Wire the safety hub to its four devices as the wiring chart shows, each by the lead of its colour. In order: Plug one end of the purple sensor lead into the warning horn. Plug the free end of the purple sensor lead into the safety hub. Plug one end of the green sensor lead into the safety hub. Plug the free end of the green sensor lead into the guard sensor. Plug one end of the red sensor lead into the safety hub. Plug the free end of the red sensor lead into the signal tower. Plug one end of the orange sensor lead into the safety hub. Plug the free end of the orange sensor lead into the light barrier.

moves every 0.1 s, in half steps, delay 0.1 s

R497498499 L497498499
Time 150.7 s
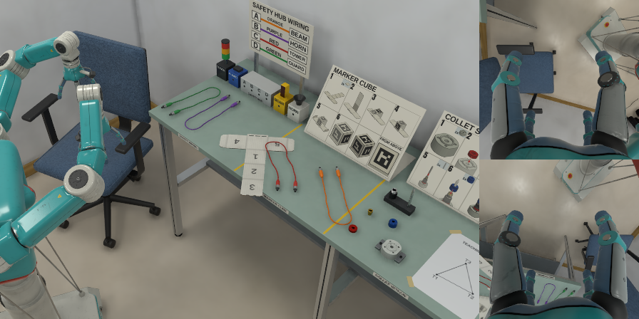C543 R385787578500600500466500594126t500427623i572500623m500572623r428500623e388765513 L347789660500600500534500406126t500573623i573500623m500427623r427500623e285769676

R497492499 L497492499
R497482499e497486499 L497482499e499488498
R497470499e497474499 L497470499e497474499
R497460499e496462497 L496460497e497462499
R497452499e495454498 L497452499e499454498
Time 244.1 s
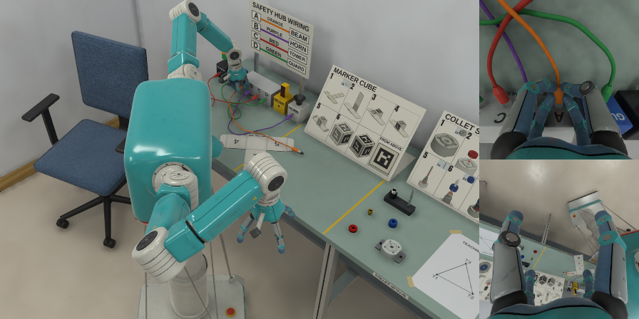C543 R517744454505599513455490589126t500427623i572500623m500572623r428500623e457725419 L501838735513598512401512504013t500511621i512500621m500485623r485500622e450732706

Lt500487492i480500488m500523486r522500486
Li481500488
L499498501t500494496i488500493m500515492r514500492
L499500501t500507500i504500499m500499498r498500498
Lt500516501i516500501m500487500r487500500
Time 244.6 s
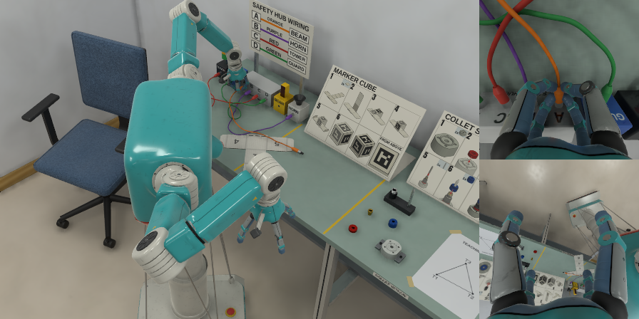C543 R516744454505599514455490589126t500427623i572500623m500572623r428500623e457725419 L501838735512598512401512503015t500512622i513500621m500484623r485500623e450733706

Lt500518502i518500502m500485501r485500501
Li516500502m500485501r484500501
L501492499t500505501i508500501m500492501r493500501
L500472492t500501500i502500500m500494500
L498452482
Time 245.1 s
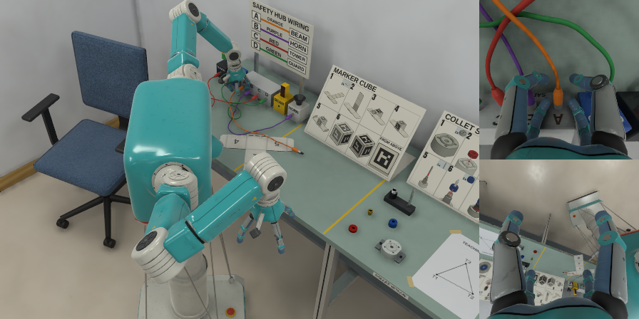C543 R516744454505599513455490589126t500427623i572500623m500572623r428500623e457725419 L501836735513598513401512504048t500530623i530500623m500469623r469500623e449731706

L505446458m500499500r501500500
L518446433500502500500m500502500
L535452413500510500500
L547462403499520501500
L554470399499534501500
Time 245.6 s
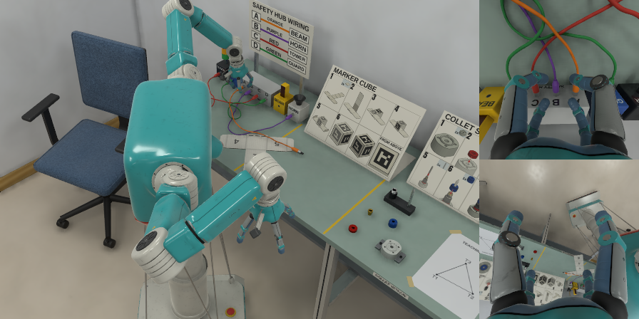C543 R516744454505599513455490589126t500427623i572500623m500572623r428500623e457725419 L506824718513598512401512509047t500530623i530500623m500469623r470500623e444725703

L559476398499546501500
L560482396497556503500
L560486393497560503500
L560490396499564501500
L563494399500566503500
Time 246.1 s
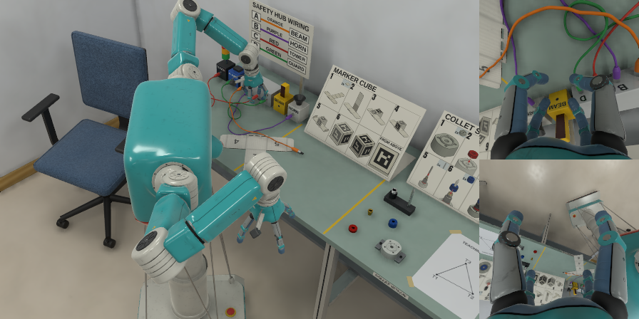C543 R516744454505599513455490589126t500427623i572500623m500572623r428500623e457725419 L522820689515599504417510554047t500530623i530500623m500470623r470500623e455733706

L564498401499566504500e583546506
L567502403499566504500e596546496
L570506406500564503500e605550485
L570510406501560501500e606552475
L569514408501554501500e604548465
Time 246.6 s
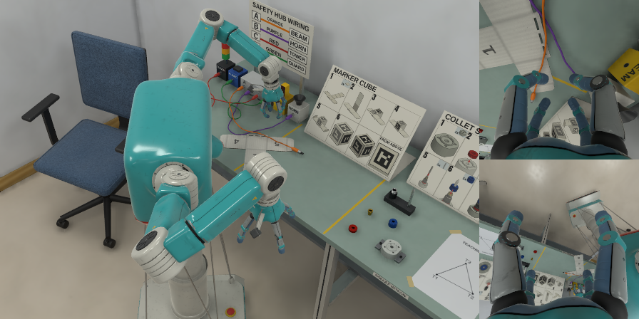C543 R516744454505599513455490589126t500427623i572500623m500572623r428500623e456725419 L540821662511599495464508593047t500530623i530500623m500470623r470500623e482747704

Re503502500 L564520412501546501500e597544458
L556526423500532500500
L545532437500520500500
L531536457
L517536474
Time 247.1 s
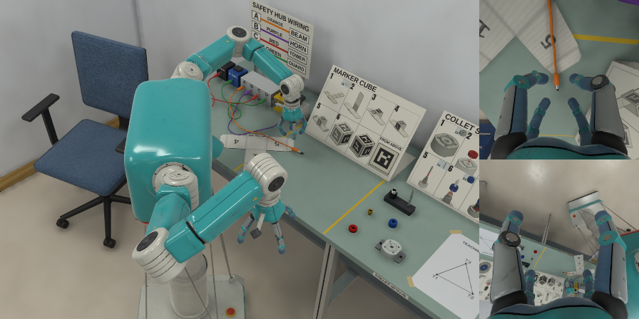C543 R517744454505599513455490589126t500427623i572500623m500572623r428500623e457725419 L556829641507599493496507600047t500530623i530500623m500470623r470500623e502758693

L506522491
hold
hold
hold
L497522500500490500500t500495500i496500500m500505500r505500500
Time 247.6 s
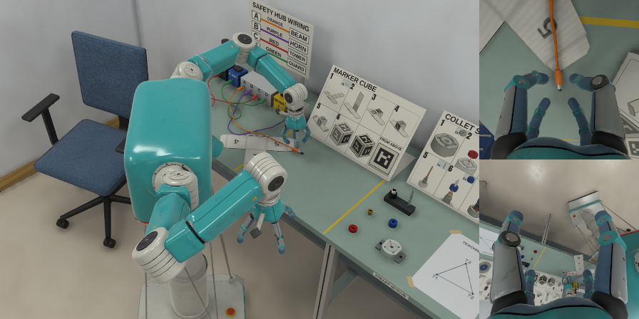C543 R517744454505599513455490589126t500427623i572500623m500572623r428500623e457725419 L557833639508599493495507600047t500530623i530500623m500470623r470500623e504760692

L496546499500482500500
L497548500500488500500t500495500i496500500m500505500r505500500
L497536503t500495500i496500500m500505500r505500500
L499518501t500495500i496500500m500505500r505500500
L497506500t500495500i496500500m500505500r505500500
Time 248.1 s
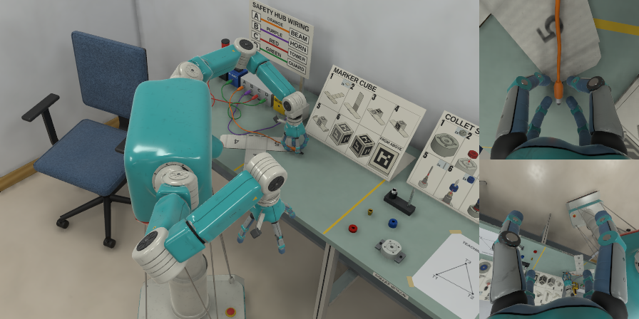C543 R517744454505599513455490589126t500427623i572500623m500572623r428500623e457725419 L557843639508599494487507599034t500523623i525500623m500476623r476500623e504765691

Lt500495500i496500500m500505500r505500500
Lt500495500i496500501m500505500r505500500
Lt500495500i496500501m500505500r505500500
Lt500495500i496500500m500505500r506500500
Lt500495500i495500500m500501500r501500500
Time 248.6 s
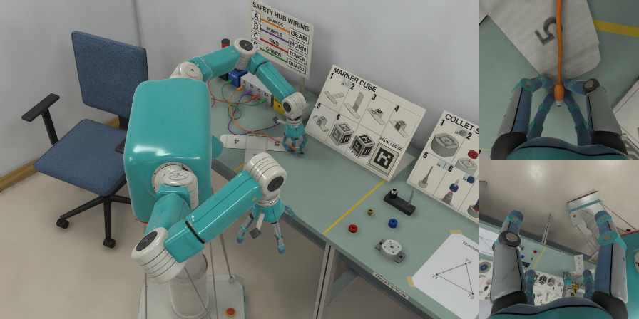C543 R516744454505599514455490589126t500427623i572500623m500572623r428500623e457725419 L557843639508599494487507599021t500517623i519500623m500482624r482500624e504765690

Lt500495500i495500500
Lt500501500r500500499
Lt500502500
Lt500492496i489500494m500515493r515500493
Lt500483491i478500487m500526485r526500485
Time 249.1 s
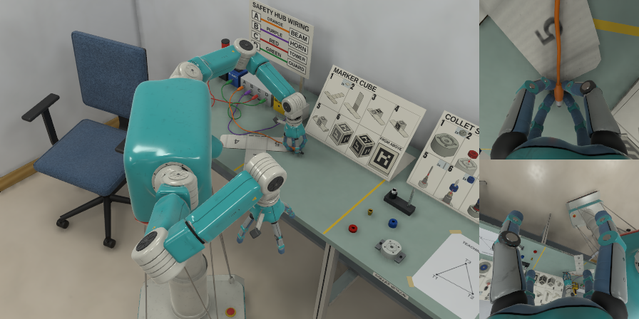C543 R516744454505599514455490589126t500427623i572500623m500572623r428500623e457725419 L557843639508599494487507599019t500515623i515500623m500483623r483500623e504765690

Lt500477485i470500479m500533477r533500477
hold
Lt500479486i472500480r530500478
Lt500480487
hold
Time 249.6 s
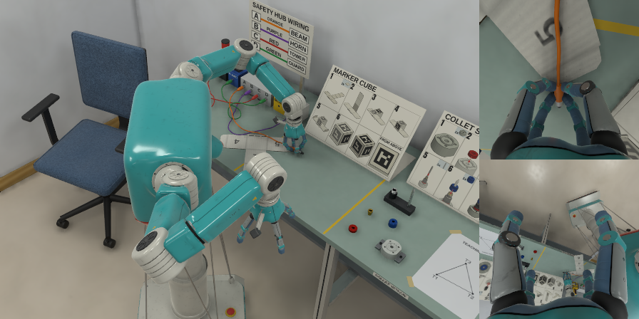C543 R516744454505599513455490589126t500427623i572500623m500572623r428500623e457725419 L557844639509599494487507599014t500512622i514500622m500484623r485500622e504766691

hold
L499500501500500500500t500489494i485500491m500517491r517500491
L500498503t500499500i499500500m500501500r501500500
Lt500502500i501500500m500499500r499500500
Lt500503500i502500500m500498500r498500500
Lt500504499i503500499m500497499r497500499
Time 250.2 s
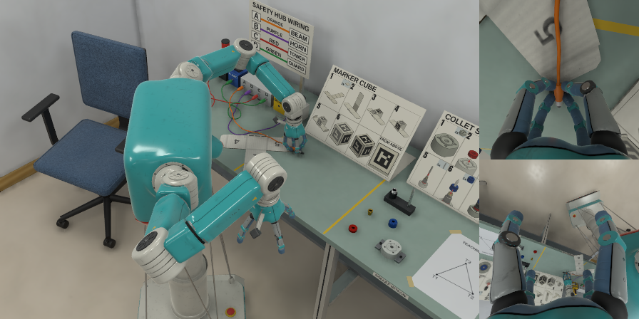C543 R516744454505599514455490589126t500427623i572500623m500572623r428500623e457725419 L557844639509599494487507599019t500514622i515500622m500482623r483500623e504765691

L499496501t500509500i509500500m500492499r492500499
L499480501t500517501i516500501m500486500r486500500
L500460500t500518501m500489500
L499444499t500509501i508500501m500494501r493500501
L500444497t500501500
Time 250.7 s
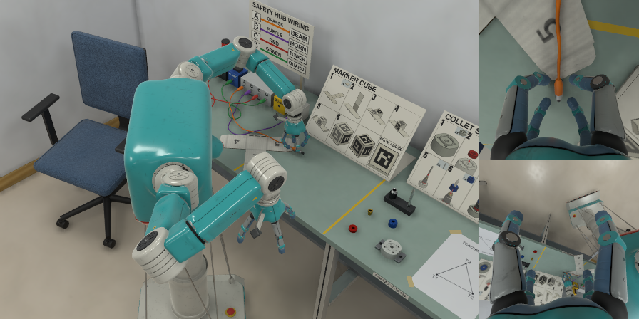C543 R517744454505599513455490589126t500427623i572500623m500572623r428500623e457725419 L557837639509599494487507599049t500532622i530500623m500470623r470500623e503762692

L499466499
L499492499t500498500
L499500499
hold
hold
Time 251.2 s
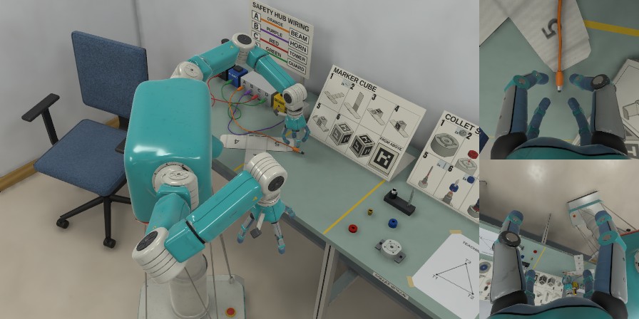C543 R517744454505599513455490589126t500427623i572500623m500572623r428500623e457725419 L557833639509599494487507599047t500530623i530500623m500470623r470500623e503760692

L501522499t500497501i496500501m500505500r505500500e504510496
L503546497t500496501e510520490
L501548499t500496500i495500500m500506500r506500500
L499536499t500495500i494500500m500506500r506500500
L497520500t500494500i494500500m500506500r506500500
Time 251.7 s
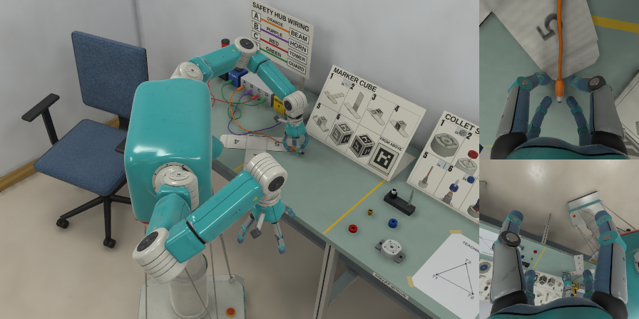C543 R516744454505599514455490589126t500427623i572500623m500572623r428500623e457725419 L557843639509599494487507599035t500525623i524500623m500476623r476500623e505765690

L499508501i495500500m500506500r506500500
L500508500499500501500t500495500i495500500m500506500r506500500
Lt500495500i495500500m500506500r506500500
Lt500495500i495500500m500506500r506500500
Lt500495500i495500500m500501499r501500499
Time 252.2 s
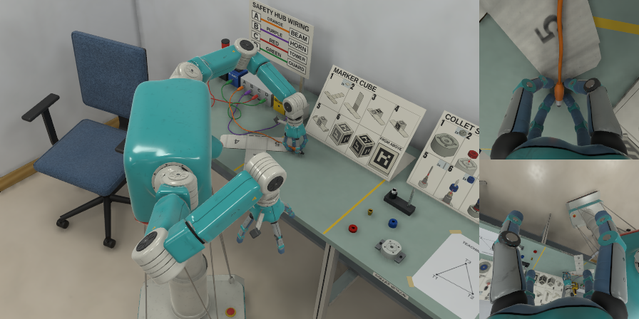C543 R516744454505599513455490589126t500427623i572500623m500572623r428500623e457725419 L557843639508600494487507599023t500519623i519500623m500482624r482500624e505765690

Lt500495500i495500500
Lt500495500i495500500m500500499
Lt500501500i499500500m500502499r502500499
Lt500493496i488500494m500515493r515500493
Lt500485490i477500485m500527484r526500485
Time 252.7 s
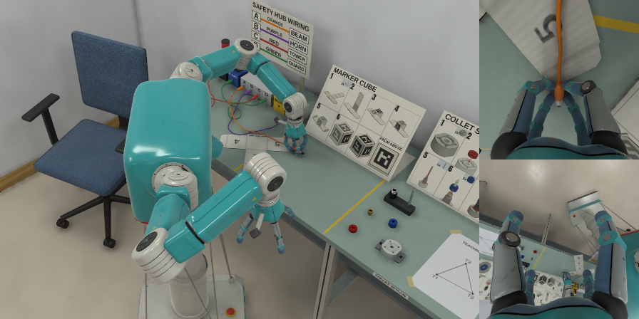C543 R516744454505599514455490589126t500427623i572500623m500572623r428500623e457725419 L558843639508599494487507599019t500515623i515500623m500483623r483500623e505765690

Lt500478486i470500478m500532478r532500478
Lt500480487
Lt500481488
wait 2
L497498503
L499494504
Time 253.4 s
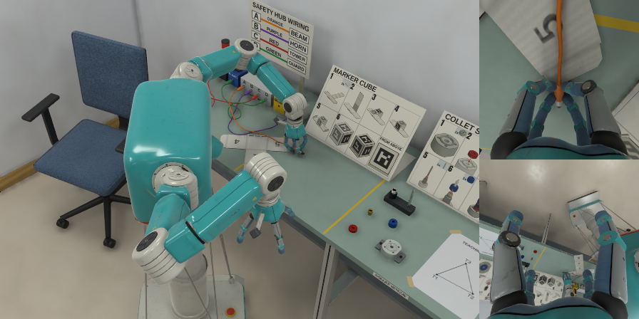C543 R517744454505599513455490589126t500427623i572500623m500572623r428500623e457725419 L557844639508599493487508599015t500513621i513500622m500485622r485500622e505765690

L507492499
L515490490
L518492484
L517498486
L511502491
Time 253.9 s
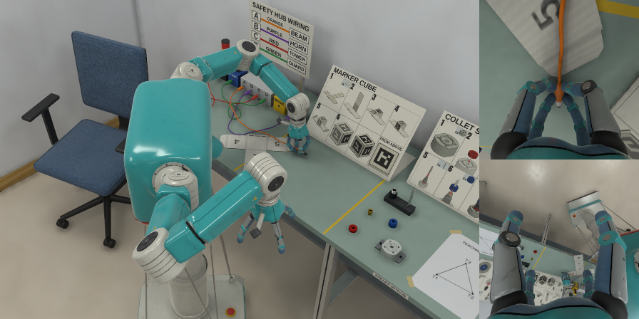C543 R517744454505599513455490589126t500427623i572500623m500572623r428500623e457725419 L561843637508599494487507599015t500513621i513500622m500485622r485500622e507766688

L504504496
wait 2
L500500500
hold
Lt500486492i478500486m500524486r524500485
L500502497t500495498i492500496m500509496r509500496
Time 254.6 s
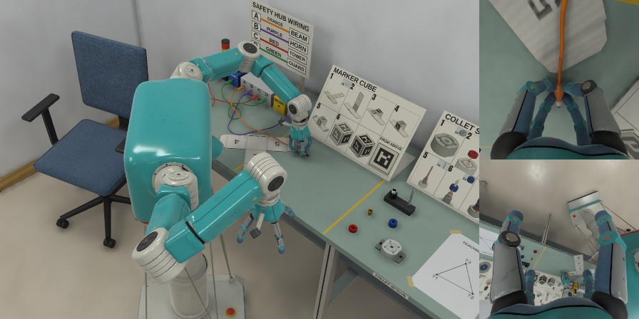C543 R516744454505599513455490589126t500427623i572500623m500572623r428500623e457725419 L562844636508599493487508599015t500513621i513500622m500485622r485500622e508767687

L500502494t500501500i501500500m500499500r499500500
L499502493t500502500i502500500m500498500r498500500
L499502496t500502500i502500500m500497500r497500500
Lm500498500
Lt500501499
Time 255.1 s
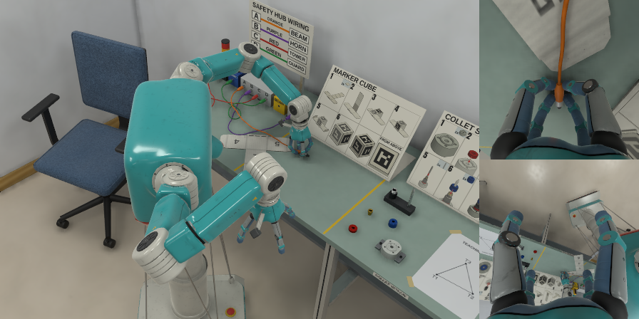C543 R516744454505599513455490589126t500427623i572500623m500572623r428500623e457725419 L562844635508599493487508599021t500516622i516500622m500482622r482500623e509767686

hold
Li501500500
Li501500500
hold
hold
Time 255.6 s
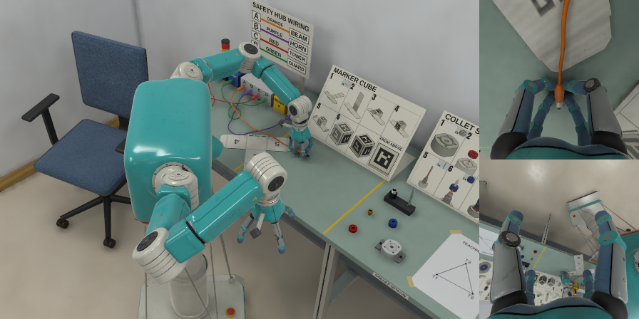C543 R517744454505599513455490589126t500427623i572500623m500572623r428500623e457725419 L562844635508599494487507599023t500517621i516500622m500481622r481500623e509767686

L499498501t500499502i499500501m500503500r499500500
L497498503m500503501
Li498500502
Lt500504501i497500501m500498500
L499500501t500497499i495500498m500507497r506500498
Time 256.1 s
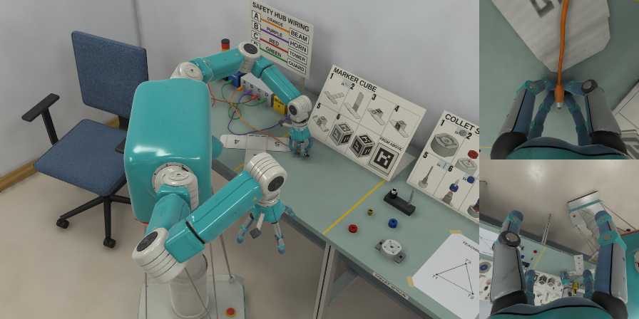C543 R516744454505599514455490589126t500427623i572500623m500572623r428500623e457725419 L562844635508599494487507599021t500516623i514500623m500482624r480500623e508767686

Lt500488494i484500490m500519489r518500491
Lt500480488i474500481m500529481r529500482
Lt500480487i472500479m500529479r530500480
Li474500481m500528481
Lt500483490i477500484m500525484r525500485
Lt500487493i482500488m500520488r520500489
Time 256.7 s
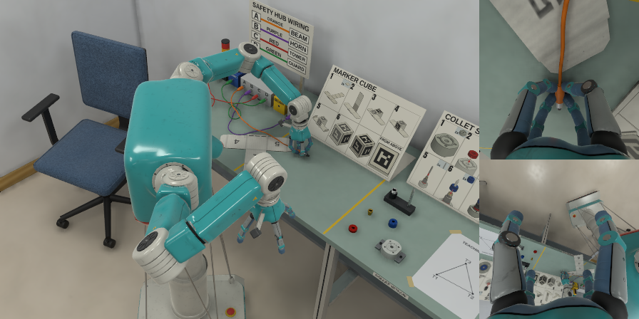C543 R516744454505599513455490589126t500427623i572500623m500572623r428500623e457725419 L562844635508599494487507599014t500513621i512500621m500486621r483500621e508767686

hold
hold
L499472501
L496444504500498500500
L490422510499484499500
L480410520499466499500
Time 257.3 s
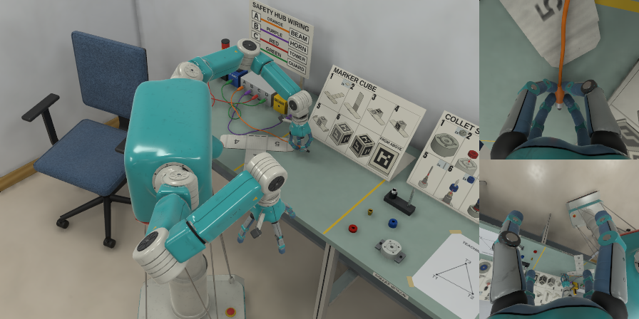C543 R517744454505599513455490589126t500427623i572500623m500572623r428500623e457725419 L561835636509599494482508598015t500514622i512500621m500486621r483500622e506762689

L465406538500450497500
Re500498500 L452408554500438497500t500486492i480500487m500522487r522500487e438436546
L440426570499432499500e421436549
L437448581499430499500t500483490i478500485m500524484r524500485
L437474587500428497500t500481488i475500482m500527481r527500482
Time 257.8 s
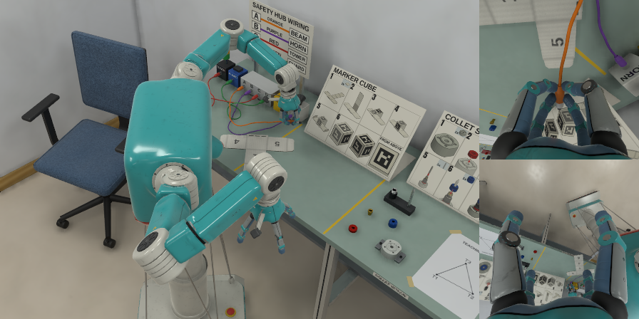C543 R516744454505599513455490589126t500427623i572500623m500572623r428500623e457726419 L546813655514599500427510568014t500514621i511500621m500486621r483500622e488746701

L438492591500428497500i474500481m500528480r528500481
L443514595500430497500t500486492i481500488m500522487r521500488
L448532598501432499500t500487493i482500489m500520488r520500489
L457552595501438499500
L470566588501446499500
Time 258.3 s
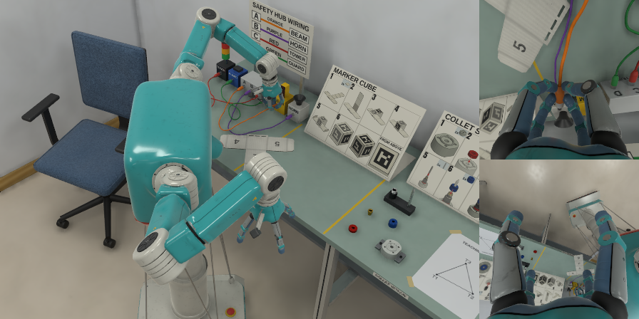C543 R516744454505599514455490589126t500427623i572500623m500572623r428500623e457726419 L533822682513599510401512511015t500514622i512500621m500486621r483500622e468740707

L485572569501466499500
L498566548t500485491i480500487m500522486r522500487
L502554530500498500500t500483490i477500485m500525484r525500485
L504538518t500481488i475500482m500527481r527500482
L504520510t500486492i482500488m500521488r520500488
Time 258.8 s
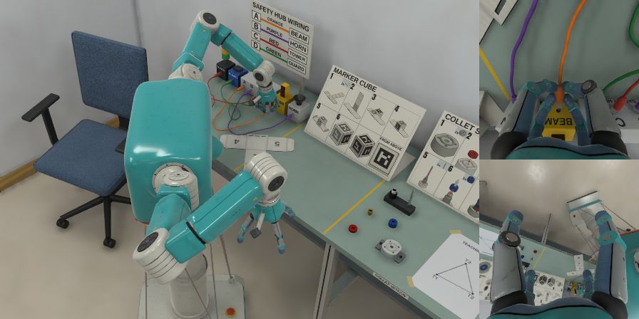C543 R517744454505599513455490589126t500427623i572500623m500572623r428500623e457726419 L532838692512599511401512501014t500513622i511500621m500486621r483500622e468746708

hold
hold
hold
L506490500
L513486501
L513490504
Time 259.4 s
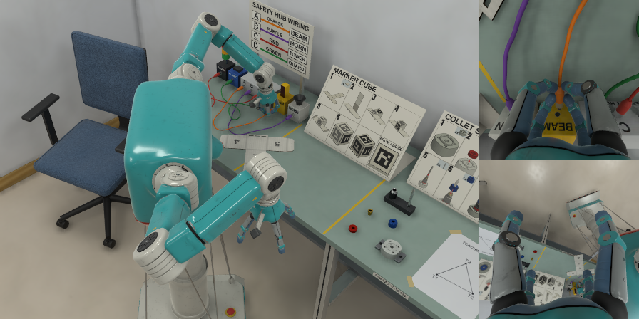C543 R516744454505599513455490589126t500427623i572500623m500572623r428500623e457726419 L534837692512599511401512501014t500514622i511500621m500486622r483500622e469747708

L507496507
L507498510
L511500511
L511500511
L510498510
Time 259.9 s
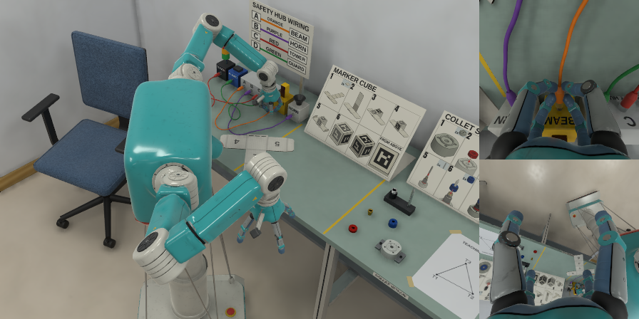C543 R517744454505599513455490589126t500427623i572500623m500572623r428500623e457726419 L537838695512599511401512501014t500514622i511500621m500486622r483500622e471748707

L506496506
Lt500484491i478500486m500524485r523500486
Lt500482489i476500483m500526482r526500483
Lt500480487i473500480m500529480r528500481
hold
L510492510
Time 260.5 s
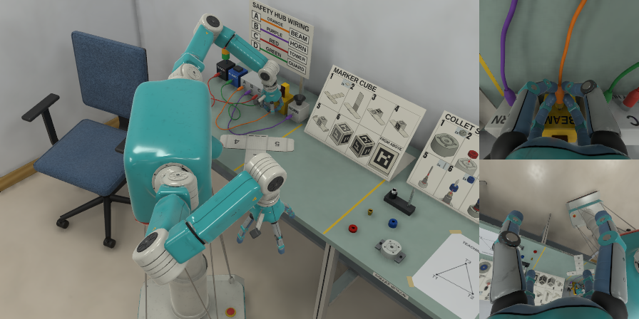C543 R516744454505599514455490589126t500427623i572500623m500572623r428500623e457726419 L537838695512599511401512501014t500514622i511500621m500486621r484500621e471748707

L514492517
L517492520
L520492522
L523492522
hold
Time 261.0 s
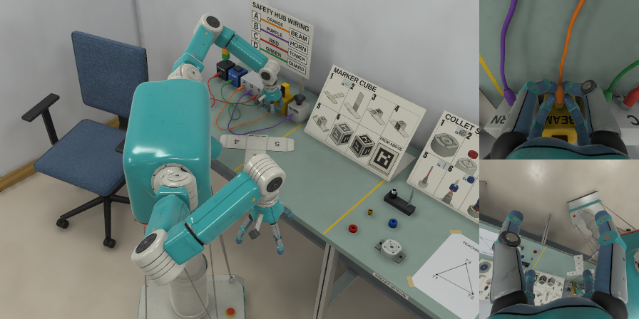C543 R516744453505599514455490589126t500427623i572500623m500572623r428500623e457726419 L537838695510599510401510501014t500514622i512500621m500487621r484500621e472749707

hold
L513490513
L506488506
hold
L510492510
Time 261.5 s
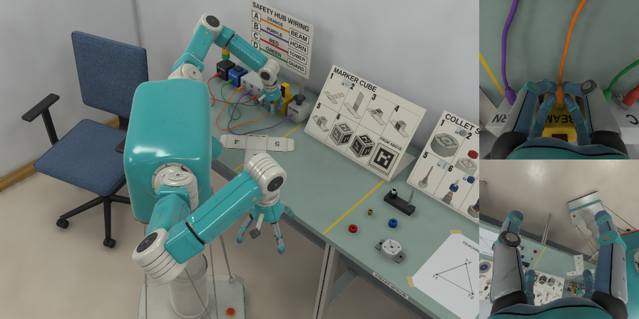C543 R516744454505599513455490589126t500427623i572500623m500572623r428500623e457726419 L537837695511599511401511501014t500514622i511500621m500486622r484500621e471748707

L519492518
L527492527
L528490528
hold
hold
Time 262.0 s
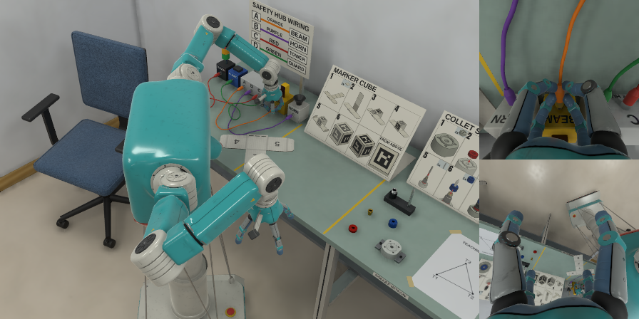C543 R515744453505599514455490589126t500427623i572500623m500572623r428500623e457726419 L537837695510599509400509501014t500514622i512500621m500487621r484500621e472749707

L514488517
L504488507e494486500
L506490508e497488500
L509490511
L517488520
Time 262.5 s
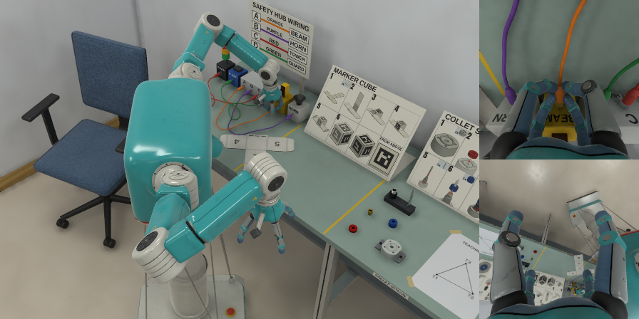C543 R516744454505599514455490589126t500427623i572500623m500572623r428500623e457725419 L537837695511599510401511501014t500514622i511500621m500486622r484500622e471747707

L528488528
L528488528
L528488528
hold
hold
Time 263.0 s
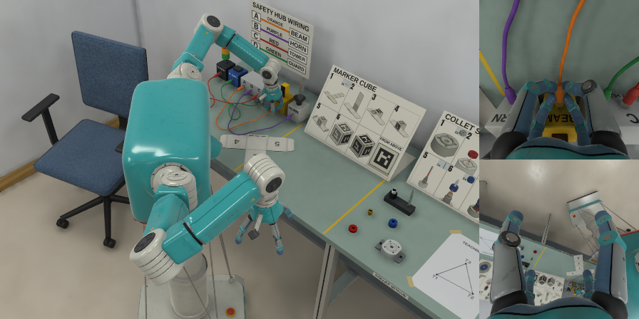C543 R516744453505599514455490589126t500427623i572500623m500572623r428500623e457725419 L537837695509599509400509501014t500514622i512500621m500487622r484500621e473748707

L514488517t500484491i479500486m500522486r522500487
L503488506t500494497i492500496m500508496r508500496
L501492504t500501500i501500500m500499500r499500500
Lt500502500i502500500m500499500r498500500
Lt500503500i503500500m500498500r497500500
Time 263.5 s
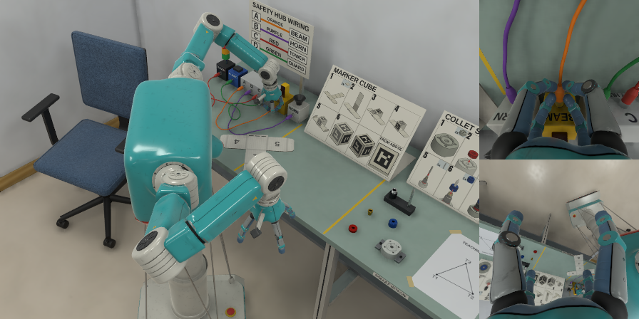C543 R516744454505599514455490589126t500427623i572500623m500572623r428500623e457725419 L537836695512599511401512501019t500517622i514500622m500484623r481500622e471747707

L501494504t500504500i504500500m500497500r497500500
Lt500507500i510500501m500491500r493500500
Lt500507500m500491500
Lt500504501m500494501r497500501
Lr499500501
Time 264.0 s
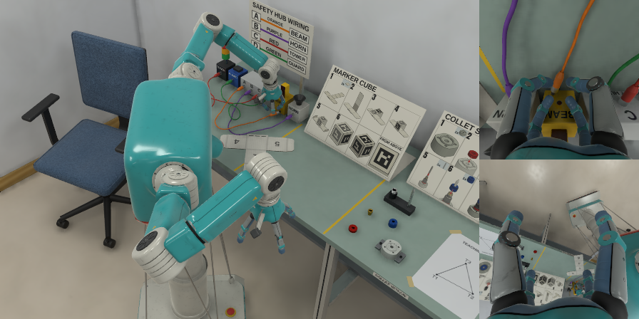C543 R516744454505599513455490589126t500427623i572500623m500572623r428500623e457725419 L538836696512599511401512501035t500524623i523500623m500476623r475500622e471746707

hold
L500498500
L500500500499500501500
L500502500499502504500
L497504500497502506500
hold
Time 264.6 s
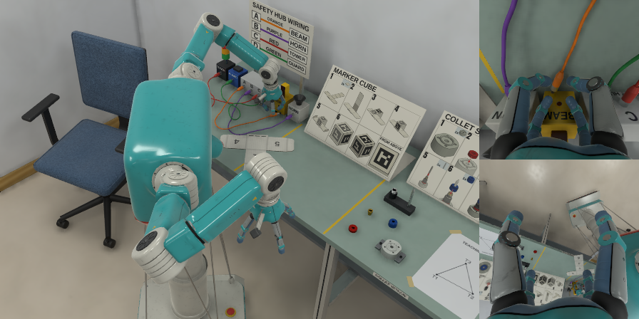C543 R516744454505599513455490589126t500427623i572500623m500572623r428500623e457725419 L538837696510599510401510502035t500524623i524500623m500476623r475500623e472747707

hold
hold
Lt500495500i496500500m500506500r505500500
hold
Lt500494500m500506500r505500500
Lt500494500i496500501m500506500r505500500
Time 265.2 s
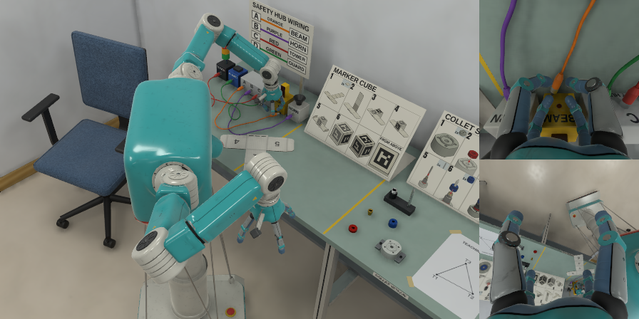C543 R517744454505599513455490589126t500427623i572500623m500572623r428500623e457725419 L537837696509599510400509502026t500520623i521500623m500481624r479500623e472747707

Lt500495500i496500501m500506500r505500500
Lt500495500i495500500m500506500r505500500
Lt500495500i494500500m500506500r505500500
Lt500495500i494500500m500506500r505500500
Lt500494500i494500500m500507500r505500500
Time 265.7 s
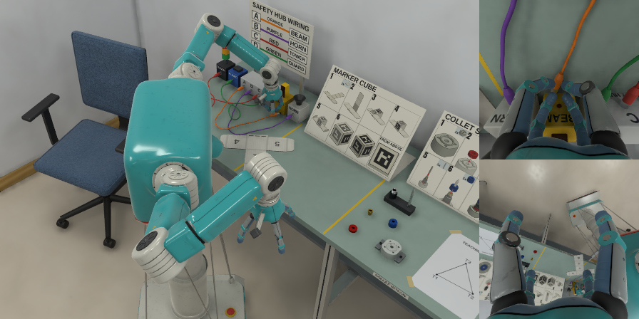C543 R516744454505599513455490589126t500427623i572500623m500572623r428500623e457725419 L537837696509599510400509502012t500512623i516500624m500487624r485500623e472747707

Lt500494500i494500500m500507500r506500500
Lt500494499i494500499m500507499r506500499
Lt500495500i494500500r506500500
Li493500500m500504499r506500500
Li493500499r507500499
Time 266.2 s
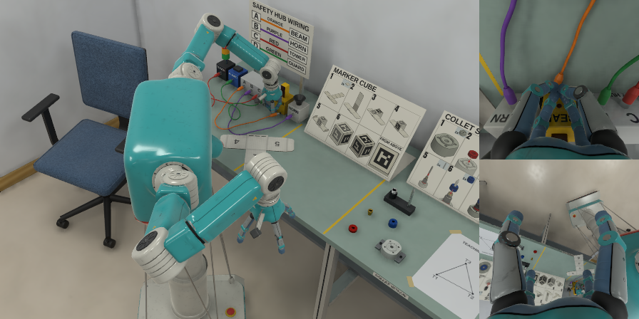C543 R516744454505599513455490589126t500427623i572500623m500572623r428500623e457725419 L537837696509599510400509502000t500506624i510500625m500494625r490500624e472747707

Lt500494497i491500496m500509496r508500496
Lt500489494i485500491m500515491r515500491
Lt500484490i478500485m500522485r522500485
Lt500477484i469500475m500531475r531500476
Lt500477483i468500474m500532473r532500474
Lt500476482i467500472m500533471r533500472
Lt500477482i468500473m500532472r532500473
Lt500476482i467500472m500533471r532500472
Li467500471r533500471
L503496503r533500472
L510494510
L513494513
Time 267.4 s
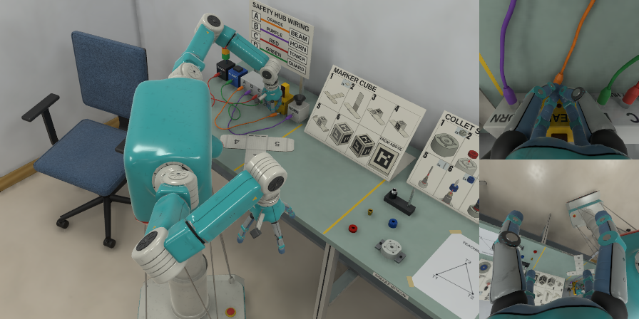C543 R516744454505599513455490589126t500427623i572500623m500572623r428500623e457725419 L538837696509599510400509502000t500504624i507500624m500495624r493500624e472748707

L511494511
L510496507
hold
hold
hold
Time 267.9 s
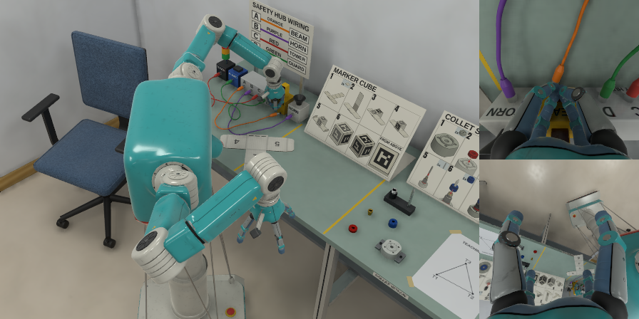C543 R516744454505599513455490589126t500427623i572500623m500572623r428500623e457725419 L540837698509599510400509501000t500504624i507500624m500495624r494500624e473748707

L504496504
L507496510
L513496513
L514496514i467500472r532500472
L516496515t500477483i468500473m500532472r531500473
hold
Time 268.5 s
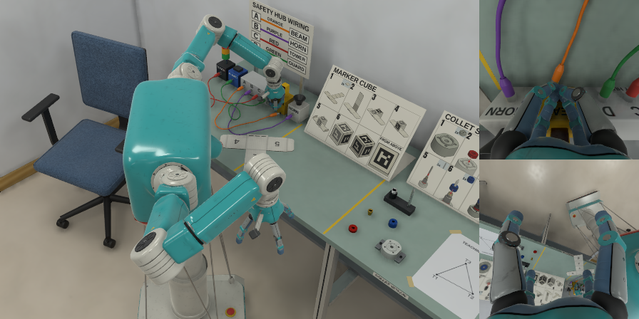C543 R516744453505599514455490589126t500427623i572500623m500572623r428500623e457725419 L540836699509599510400509501000t500504624i507500624m500495624r494500624e474749707

hold
hold
hold
hold
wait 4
L504496507
